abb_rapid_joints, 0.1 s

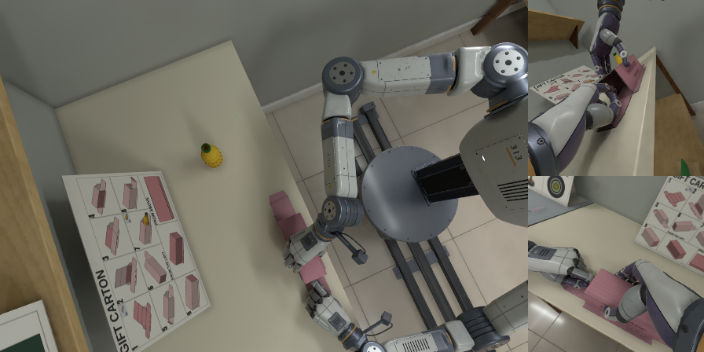R joints 76 28 -80 96 50 -62 74, 611 12 61, -2 34 -94, 100 9 1, 63, tips 16 12 124, 21 92 128, 4 88 125, -13 88 121, -28 89 109. L joints 34 25 -25 75 100 -59 -70, 627 99 -15, 21 -57 -80, -28 75 -61, 0, tips 33 -79 94, 29 -112 121, 5 -40 64, -10 -37 59, -22 -37 55. Torso joints 592. Camera 692 -109 989, -6 -15 -99, -92 40 0
T_ROB_R: MoveAbsJ [75.6,27.5,-80.1,96.2,50.3,-62.1,74.4], vmax, fine, tool0;
T_ROB_R: g_MoveTo 63.0;
T_ROB_R: Set_thumb [16.1,12.3,124.4];
T_ROB_R: Set_index [20.5,92.4,127.8];
T_ROB_R: Set_middle [3.8,88.3,125.3];
T_ROB_R: Set_ring [-12.7,87.9,121.2];
T_ROB_R: Set_little [-27.5,89.4,108.5];
T_ROB_L: MoveAbsJ [34.1,25.4,-24.8,74.7,100.2,-59.3,-69.6], vmax, fine, tool0;
T_ROB_L: g_MoveTo 0.0;
T_ROB_L: Set_thumb [33.1,-78.8,94.0];
T_ROB_L: Set_index [29.1,-111.5,121.0];
T_ROB_L: Set_middle [5.3,-40.4,63.8];
T_ROB_L: Set_ring [-9.6,-37.5,58.7];
T_ROB_L: Set_little [-21.8,-37.4,54.7];
Set_torso [591.6];

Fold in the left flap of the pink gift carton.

T_ROB_R: MoveAbsJ [75.5,27.3,-80.2,95.8,50.5,-62.1,74.3], vmax, fine, tool0;
T_ROB_R: g_MoveTo 48.2;
T_ROB_R: Set_thumb [16.6,28.1,122.7];
T_ROB_R: Set_index [20.5,91.3,128.5];
T_ROB_R: Set_middle [4.6,77.3,124.2];
T_ROB_R: Set_ring [-12.6,87.0,121.3];
T_ROB_R: Set_little [-27.6,89.5,108.5];
T_ROB_L: MoveAbsJ [34.3,25.3,-24.9,74.2,100.1,-59.2,-69.8], vmax, fine, tool0;
T_ROB_L: Set_thumb [32.0,-75.9,96.8];
T_ROB_L: Set_index [27.8,-110.9,121.0];
T_ROB_L: Set_middle [5.2,-40.4,63.7];
T_ROB_L: Set_ring [-9.5,-37.5,58.8];
T_ROB_L: Set_little [-21.4,-37.3,55.2];
